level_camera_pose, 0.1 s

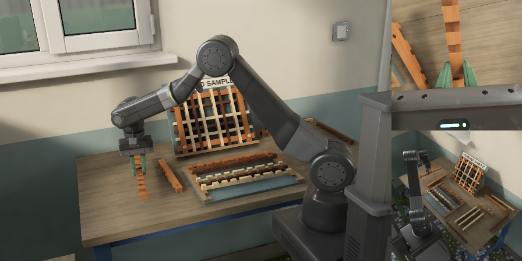R -232 619 1228, 0 100 0, -98 0 -20, 21. Base. Camera 1481, -2 36 93, 100 6 0
R442655557500600500402500480021 B500500500

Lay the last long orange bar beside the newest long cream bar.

R454651555500600500400500499000
